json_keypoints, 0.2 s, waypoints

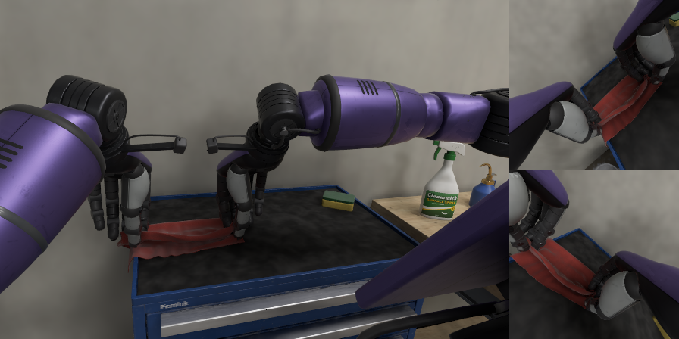R 732 352 28, -5 -1 -100, 99 12 -5, 22, tips 27 62 216, 36 113 219, 7 108 219, -21 108 213, -48 111 191. L 711 586 46, 0 0 -100, -99 12 0, 0, tips 26 -71 218, 38 -92 221, 7 -88 220, -22 -88 213, -48 -91 191. Camera 12 541 431, 90 -29 -32, -29 -96 5
{"right": {"points": [737.6, 353.2, 148.0, 710.7, 349.6, 29.2, 752.7, 354.7, 27.1], "thumb": [27.2, 61.9, 216.4], "index": [36.4, 112.7, 218.6], "middle": [7.3, 108.1, 218.9], "ring": [-21.4, 107.6, 213.2], "little": [-48.1, 111.3, 191.1]}, "left": {"points": [711.3, 586.3, 166.4, 701.6, 587.6, 46.4, 721.4, 585.2, 46.5], "thumb": [25.9, -70.6, 218.3], "index": [37.8, -91.7, 220.9], "middle": [6.9, -87.9, 219.8], "ring": [-22.0, -88.0, 212.8], "little": [-48.4, -91.5, 191.4]}}

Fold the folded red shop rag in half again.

{"right": {"points": [732.4, 352.6, 147.5, 709.8, 349.4, 28.5, 742.9, 353.4, 26.8], "thumb": [26.8, 66.2, 215.3], "index": [36.3, 108.9, 217.8], "middle": [7.3, 105.3, 217.3], "ring": [-21.4, 107.2, 213.2], "little": [-48.1, 110.1, 191.1]}, "left": {"points": [710.1, 587.3, 166.4, 701.8, 588.2, 46.2, 721.7, 585.8, 46.5], "thumb": [28.9, -98.1, 208.5], "index": [35.3, -74.2, 214.7], "middle": [7.6, -80.2, 216.0], "ring": [-21.9, -88.0, 213.2]}}
